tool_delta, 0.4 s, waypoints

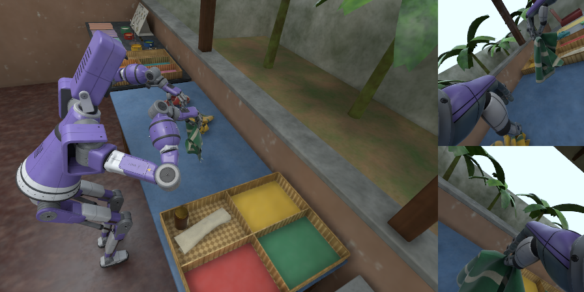R -33 702 948, 42 88 22, 79 -47 40, 0, tips 15 38 125, 24 52 126, 4 53 126, -13 47 121. L -155 782 1211, 29 95 -10, -90 31 30, 50, tips 15 -14 124, 21 -79 125, 4 -80 125, -13 -80 122. Base. Camera 1025, 7 66 75, 99 -11 0

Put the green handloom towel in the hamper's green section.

R500500500t502525490i497487495m500492496r500500500 L500500500500500500499t500500500i500500500m500499500r500501500 B500470500
